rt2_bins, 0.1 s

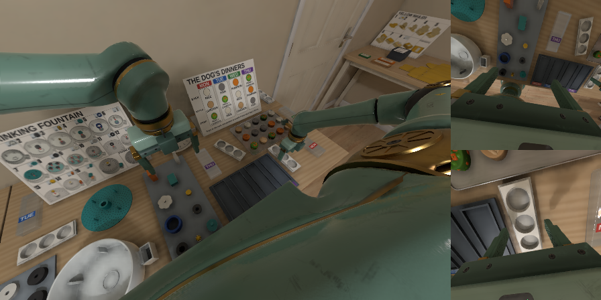R 287 -511 41, 0 0 -100, 3 -100 0, 74. L 346 -45 309, 0 0 -100, 0 -100 0, 110. Base. Camera 95 -40 634, 50 -32 -80, -54 -84 0

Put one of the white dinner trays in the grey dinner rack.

0 128 128 124 128 128 128 83 128 128 128 128 128 128 0 128 128 128
